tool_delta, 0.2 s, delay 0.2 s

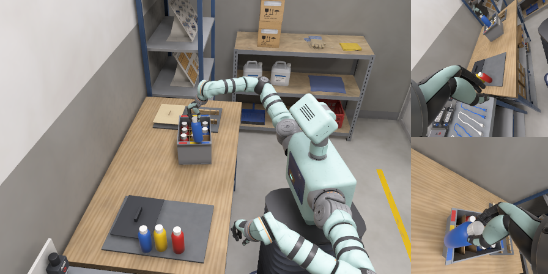R -66 1005 1498, 12 99 -12, -79 16 59, 25, tips 12 17 104, 18 55 105, 3 53 105. L 109 966 730, -5 100 3, 60 6 -80, 12, tips 12 -27 105, 17 -52 105, 4 -51 106. Base. Camera 1307, -1 60 80, 100 1 0

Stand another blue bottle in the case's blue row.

R412533493503502521485t501517496i499489496m500496498 L500500500500500500499t500500500i500500500m500500500 B500500500
